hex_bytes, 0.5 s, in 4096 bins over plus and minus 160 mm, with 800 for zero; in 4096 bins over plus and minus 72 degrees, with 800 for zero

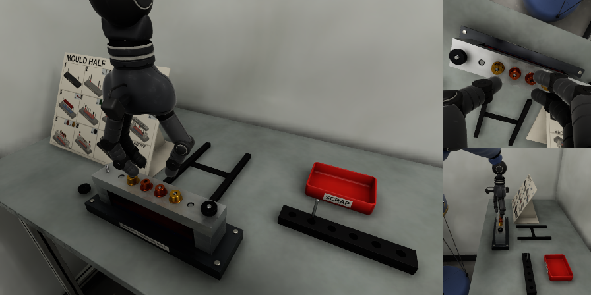R -125 267 361, -1 100 0, -98 -1 22, 45, tips 0 -34 177, 15 33 178, -15 33 178. Base. Camera 435, 0 54 84, 100 1 0

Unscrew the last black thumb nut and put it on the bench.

8BA38E81D8017FEDE2B51800800800800800800800800800800800800
